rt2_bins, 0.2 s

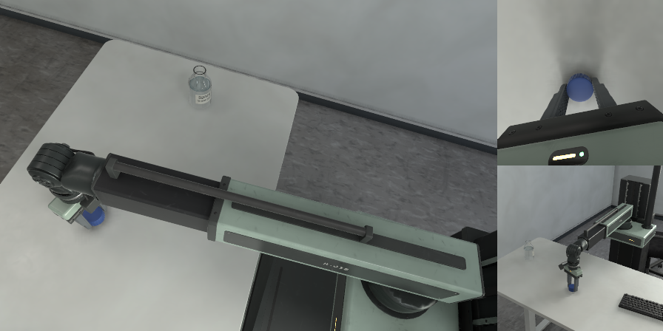R 759 20 18, 0 0 -100, -25 -97 1, 45. Camera 391 243 854, 3 -50 -86, -96 -26 11

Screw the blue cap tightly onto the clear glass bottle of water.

0 128 128 134 128 128 128 153
